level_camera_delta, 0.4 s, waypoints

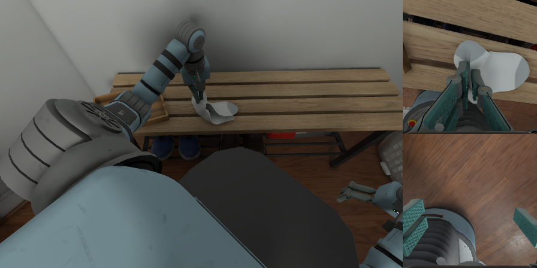R 445 589 90, 0 100 0, 72 0 -69, 120. L -14 543 472, 7 100 3, 97 -8 24, 4. Camera 1079, -1 86 50, 100 1 0

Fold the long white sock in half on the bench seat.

R500500500500500500501 L466537499496478505496
